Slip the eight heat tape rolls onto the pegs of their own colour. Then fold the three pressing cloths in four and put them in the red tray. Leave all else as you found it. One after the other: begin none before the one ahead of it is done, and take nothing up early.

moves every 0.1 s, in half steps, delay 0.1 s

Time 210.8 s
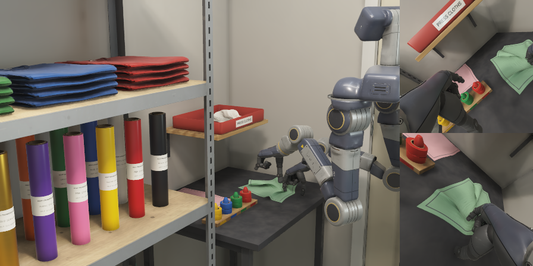C513 R597676747500600500420500560046t515505625i515589626m506543575r490540566l479539560e685645693 L560641700486598515567521429072t515513623i515394623m506456575r490460567l479461560e610646620

R534502474
R525502480t500502500i500496500
R513502489t500504500i500495500
R506502494i500495500
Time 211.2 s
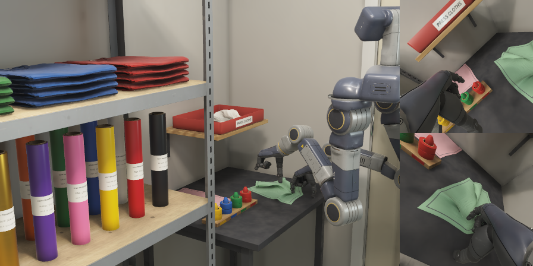C513 R603676742500600500420499560050t515502624i515591625m506543575r490540566l479539560e690643688 L560641700486598515567521429072t515513623i515394623m506456575r490460567l479461560e610646620

Rt500503500i500495500
Rt500503501i500495501
Ri500495501
R502494498
R502476498t501503500i501494500
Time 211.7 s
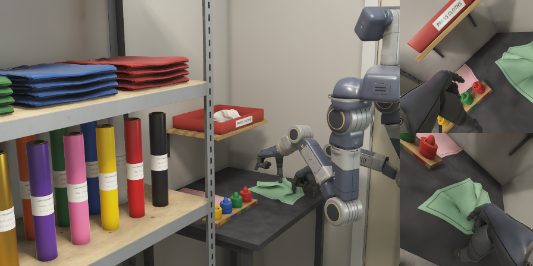C513 R603676742500600500420500560047t515504625i514589625m506543575r490540566l479539560e690643688 L560641700486598515567521429072t515513623i515394623m506456575r490460567l479461560e610646620

R500456498t500501500i501496500
R500448498t500499500i500502500
R500456498i500504500
hold
